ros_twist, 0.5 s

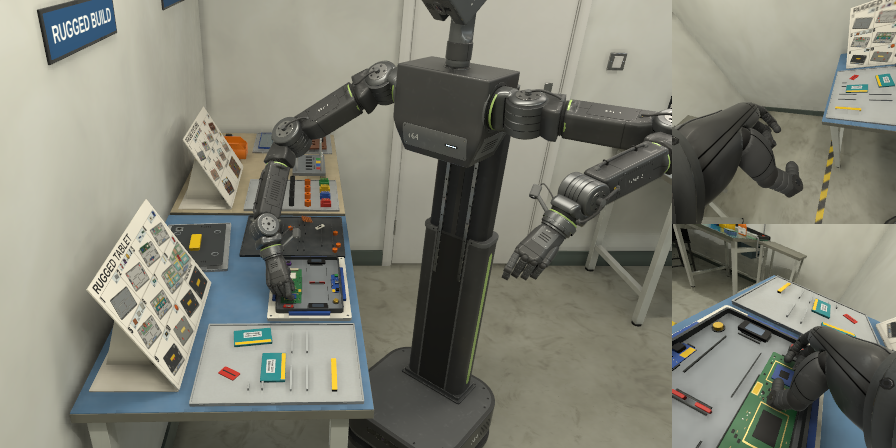R 464 -177 20, -28 27 -92, 71 71 0, 16, tips 14 19 91, 14 58 92, 6 37 58, -8 35 51, -18 34 46. L 399 374 307, 0 -31 -95, -100 0 0, 30, tips 13 -10 91, 13 -69 92, 5 -37 62, -8 -33 56, -18 -32 49. Base. Camera 1325 710 875, -67 -58 -46, -66 75 3

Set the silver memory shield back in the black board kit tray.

right_twist: {linear: {x: 0.002, y: 0.001, z: 0.088}, angular: {x: 0.00, y: 0.00, z: 0.00}}
right_gripper: {position: 0.015}
right_thumb: {thumb_x: 0.000, thumb_y: 0.000, thumb_z: 0.000}
right_index: {index_x: 0.000, index_y: 0.000, index_z: 0.000}
right_middle: {middle_x: 0.000, middle_y: 0.000, middle_z: 0.005}
right_ring: {ring_x: 0.000, ring_y: 0.000, ring_z: 0.005}
right_little: {little_x: 0.000, little_y: -0.001, little_z: 0.002}
left_twist: {linear: {x: -0.001, y: 0.000, z: 0.000}, angular: {x: 0.00, y: 0.00, z: 0.00}}
left_gripper: {position: 0.030}
left_thumb: {thumb_x: 0.000, thumb_y: 0.000, thumb_z: 0.000}
left_index: {index_x: 0.000, index_y: 0.000, index_z: 0.000}
left_middle: {middle_x: 0.000, middle_y: 0.000, middle_z: 0.000}
left_ring: {ring_x: 0.000, ring_y: 0.000, ring_z: 0.000}
left_little: {little_x: 0.000, little_y: 0.000, little_z: 0.000}
cmd_vel: {linear: {x: 0.000, y: 0.000}, angular: {z: 0.000}}
